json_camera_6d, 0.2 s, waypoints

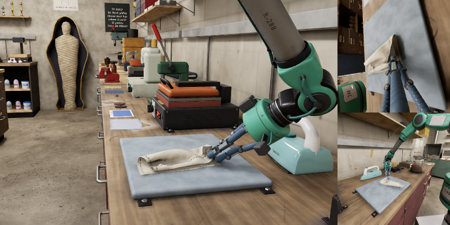R 126 111 840, -62 52 59, 72 8 69, 16. Camera 336, 1 -98 -21
{"arm": {"position": [0.126, 0.111, 0.840], "rotation": [-0.315, -0.848, 0.426, 0.722, 0.077, 0.688], "gripper": 0.016}}

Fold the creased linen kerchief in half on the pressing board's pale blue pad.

{"arm": {"position": [0.127, 0.110, 0.840], "rotation": [-0.315, -0.848, 0.426, 0.722, 0.077, 0.688], "gripper": 0.017}}
